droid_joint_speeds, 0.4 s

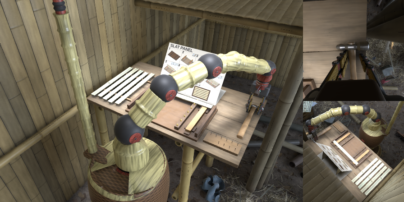R joints 29 47 22 43 0 68 -29, 720 -384 802, -1 1 -100, -2 -100 -1, 42. Torso joints 77. Base. Camera -522 -485 1713, 66 44 -61, 54 -84 -2

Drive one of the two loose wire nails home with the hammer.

[0.00, 0.01, 0.00, -0.01, 0.00, 0.01, 0.00, 0.98, 0.000, 0.000, 0.000, 0.000]
